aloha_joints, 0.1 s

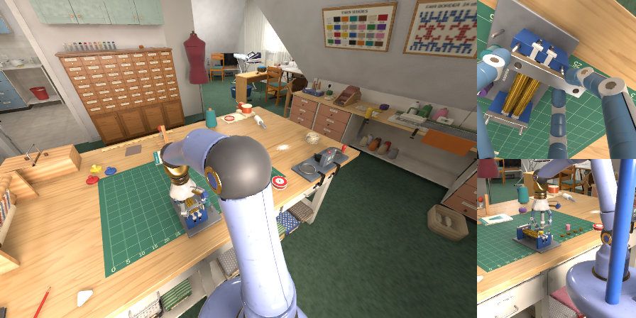R joints 2 15 10 106 -3 59 -84, 478 47 140, 0 0 -100, -6 100 0, 48, tips 0 -61 146, 14 11 147, -12 11 147. Torso joints 530. Camera 15 105 690, 68 -42 -60, -52 -85 0
[0.039, 0.268, 0.179, 1.846, -0.058, 1.030, -1.472, 0.34, 0.000, -0.061, 0.146, 0.014, 0.011, 0.147, -0.012, 0.011, 0.147, 0.530]

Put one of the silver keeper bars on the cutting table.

[-0.001, 0.253, 0.196, 1.869, -0.060, 1.024, -1.413, 0.23, 0.001, -0.054, 0.147, 0.000, 0.007, 0.141, 0.004, 0.004, 0.138, 0.530]
